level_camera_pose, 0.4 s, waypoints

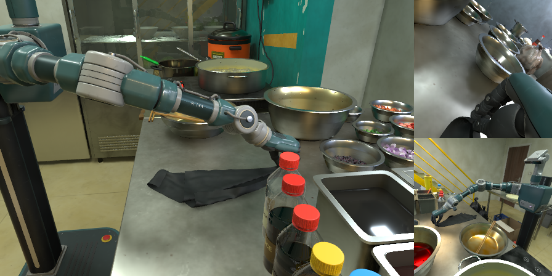R 222 432 717, 24 97 5, 95 -25 17, 0, tips 15 39 125, 24 48 125, 6 48 126, -10 43 56, -22 42 51. Camera 1253, 0 43 91, 100 0 0
R556608429524597505595475517000t500500500i500500500m500500500r500500500l500500500

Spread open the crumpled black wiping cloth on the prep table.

R555608429525597504595475517000t506543475i493481491m497480487
